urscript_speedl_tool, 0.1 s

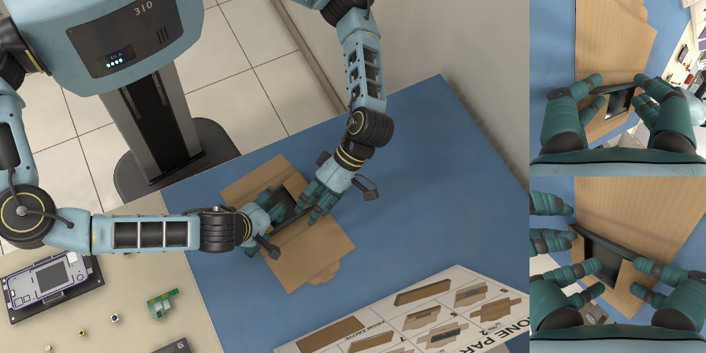R -24 1039 359, 41 84 37, -55 55 -63, 34, tips 19 -25 109, 19 25 110, -19 23 108, -19 -25 109. L 66 1016 377, -47 76 -46, -50 -65 -57, 40, tips 19 29 131, 19 -28 131, -19 -26 131, -19 28 131. Base. Camera 1868, -3 91 41, 100 3 0

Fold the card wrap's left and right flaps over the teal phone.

speedl(in_tool([-0.070, -0.005, 0.005, 0.06, 0.56, -0.45]), a=5) # right
rq_move(179) # right
set_thumb([0.000, 0.000, 0.000]) # right
set_index([0.000, 0.000, 0.000]) # right
set_middle([0.000, 0.000, 0.000]) # right
set_ring([0.000, 0.000, 0.000]) # right
speedl(in_tool([0.010, 0.067, 0.015, 0.31, -0.19, -0.16]), a=5) # left
rq_move(129) # left
set_thumb([0.000, -0.070, 0.000]) # left
set_index([0.000, 0.069, 0.000]) # left
set_middle([0.000, 0.058, 0.003]) # left
set_ring([0.000, -0.071, 0.000]) # left
set_base([0.000, 0.000, 0.00])
